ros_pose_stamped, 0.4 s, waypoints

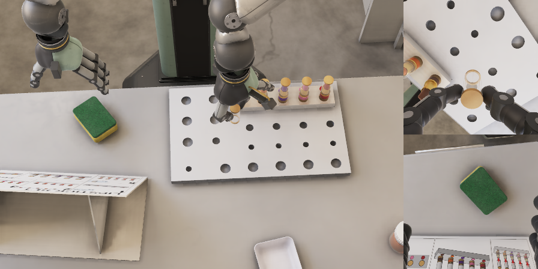R 450 -251 1076, 0 0 -100, 0 100 0, 126, tips 0 -75 145, 23 74 147, 0 74 147, -23 74 147. L 508 99 1035, -3 4 -100, 71 -70 -5, 17, tips 0 20 144, 23 -89 140, 0 -15 146, -23 -91 138. Base. Camera 1197 31 2255, -46 0 -89, 3 100 -2
right_pose: {position: {x: 0.4500, y: -0.2510, z: 1.0764}, orientation: {x: 0.000, y: -1.000, z: -0.001, w: 0.001}}
right_gripper: {position: 0.1261}
right_thumb: {thumb_x: 0.0000, thumb_y: -0.0753, thumb_z: 0.1451}
right_index: {index_x: 0.0230, index_y: 0.0736, index_z: 0.1467}
right_middle: {middle_x: 0.0000, middle_y: 0.0736, middle_z: 0.1467}
right_ring: {ring_x: -0.0230, ring_y: 0.0736, ring_z: 0.1467}
left_pose: {position: {x: 0.5075, y: 0.0985, z: 1.0346}, orientation: {x: -0.922, y: -0.387, z: 0.007, w: 0.023}}
left_gripper: {position: 0.0172}
left_thumb: {thumb_x: 0.0000, thumb_y: 0.0197, thumb_z: 0.1444}
left_index: {index_x: 0.0230, index_y: -0.0887, index_z: 0.1397}
left_middle: {middle_x: 0.0000, middle_y: -0.0152, middle_z: 0.1462}
left_ring: {ring_x: -0.0230, ring_y: -0.0913, ring_z: 0.1384}
base: {forward: 0.0000, left: 0.0000, turn_left: 0.000}

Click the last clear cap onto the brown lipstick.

right_pose: {position: {x: 0.4501, y: -0.2511, z: 1.0763}, orientation: {x: 0.001, y: -1.000, z: 0.000, w: 0.000}}
left_pose: {position: {x: 0.4389, y: 0.1161, z: 1.0572}, orientation: {x: -0.921, y: -0.388, z: 0.011, w: 0.025}}
left_gripper: {position: 0.0023}
left_thumb: {thumb_x: 0.0000, thumb_y: 0.0155, thumb_z: 0.1430}
left_index: {index_x: 0.0230, index_y: -0.0845, index_z: 0.1423}
left_middle: {middle_x: 0.0000, middle_y: -0.0093, middle_z: 0.1442}
left_ring: {ring_x: -0.0230, ring_y: -0.0911, ring_z: 0.1385}
